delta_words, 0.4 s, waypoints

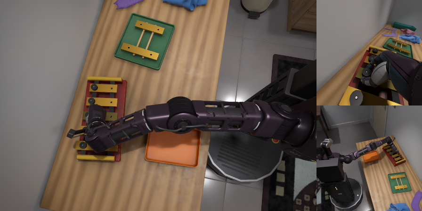R -277 808 171, -49 87 7, 13 0 99, 18, tips 13 18 104, 13 60 105, 6 37 62, -8 34 55, -18 32 50. Base. Camera 892, -1 97 25, 100 1 0

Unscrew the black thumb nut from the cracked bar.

R left 1 up 1 ccw 6 close 7t499503500i500495500m500500500r500500499l500500499 B500500500
